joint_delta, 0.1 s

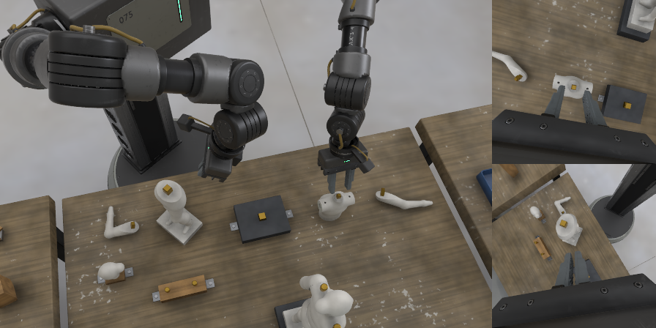R joints 128 4 -127 100 -70 49 -48, 450 -144 329, -29 -24 -93, -65 76 0, 6. L joints 103 15 -128 84 -40 1 -48, 660 123 157, 32 -19 -93, -50 -87 0, 34. Torso joints 705. Base. Camera 793 -386 1149, -31 34 -89, 71 70 2

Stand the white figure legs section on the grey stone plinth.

R499530513533503478542534 L501499501503498498502500 B500500500
